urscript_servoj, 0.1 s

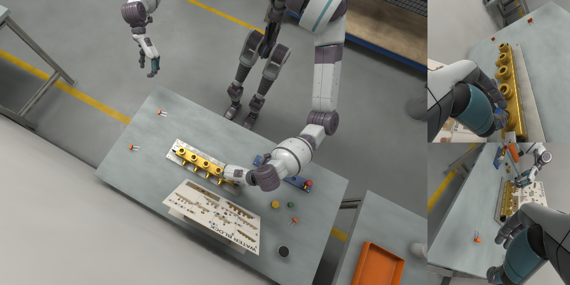R joints -2 64 13 123 86 -62 -68, 524 -398 204, 49 -9 -86, 18 98 0, 48, tips 22 24 153, 30 92 155, 6 92 154. L joints 45 34 -21 87 71 -84 -47, 718 247 112, 2 -2 -100, -39 92 -2, 8, tips 21 -43 153, 34 -70 154, 8 -73 154. Torso joints 561. Camera 925 260 1219, -26 -15 -95, -56 83 2
servoj([-0.0361, 1.1182, 0.2314, 2.1472, 1.5042, -1.0751, -1.1815]) # right
rq_move(153) # right
set_thumb([0.022, 0.024, 0.153]) # right
set_index([0.030, 0.092, 0.155]) # right
set_middle([0.006, 0.092, 0.154]) # right
servoj([0.7784, 0.5866, -0.3742, 1.5153, 1.2317, -1.4623, -0.8177]) # left
rq_move(238) # left
set_thumb([0.021, -0.043, 0.153]) # left
set_index([0.034, -0.070, 0.154]) # left
set_middle([0.008, -0.073, 0.154]) # left
set_torso([0.561])

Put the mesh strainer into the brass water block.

servoj([0.7741, 0.5860, -0.3752, 1.5128, 1.2297, -1.4565, -0.8222]) # left
rq_move(255) # left
set_thumb([0.022, -0.057, 0.149]) # left
set_index([0.033, -0.064, 0.152]) # left
set_middle([0.008, -0.065, 0.151]) # left
